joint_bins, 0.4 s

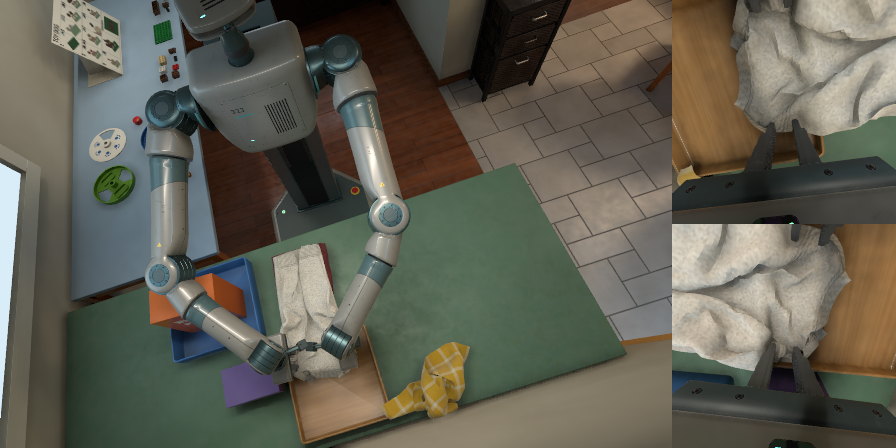R joints 70 20 -83 62 73 -81 -47, 728 -154 36, 0 0 -100, 100 0 0, 30. L joints 71 5 -87 48 74 -78 -45, 739 34 28, 1 1 -100, -100 0 -1, 30. Torso joints 768. Base. Camera 849 158 1244, -40 -5 -91, 23 96 -16

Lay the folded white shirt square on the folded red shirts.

128 129 128 130 127 129 129 47 128 127 128 126 128 128 127 46 128 128 128 128
